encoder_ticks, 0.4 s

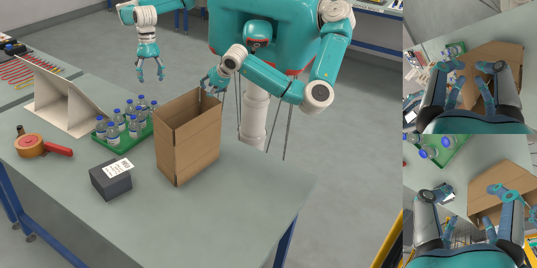R joints 50 59 -38 117 78 -95 -30, 430 -251 340, 14 14 -98, 0 99 14, 80, tips 0 -47 123, 46 0 123, 0 46 123, -47 0 123. L joints 52 19 -53 108 73 -80 20, 314 -64 291, -18 -54 -82, -48 78 -41, 29, tips 0 22 122, 21 0 122, 0 -21 122, -21 0 122. Torso joints 643. Base. Camera 1311 533 969, -67 -42 -61, -54 84 1
2617,2722,1613,3380,2938,964,1710,80,0,-47,123,46,0,123,0,46,123,-47,0,123,2641,2265,1441,3281,2883,1141,2279,29,0,22,122,21,0,122,0,-21,122,-21,0,122,643,0,0,2048

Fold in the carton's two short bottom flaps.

2617,2722,1613,3380,2938,965,1710,80,0,-47,123,47,0,123,0,47,123,-46,0,124,2680,2263,1472,3297,2917,1109,2315,41,0,27,123,27,0,123,0,-27,123,-28,0,123,643,0,0,2048
